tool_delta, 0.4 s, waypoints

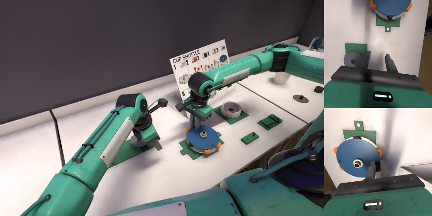R 144 551 547, 2 100 1, -68 1 73, 16. L -21 523 432, 32 94 13, 39 0 -92, 44. Base. Camera 1471, 0 64 77, 100 0 0

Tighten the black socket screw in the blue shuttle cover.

R501499500500500500496 L500500500 B500500500
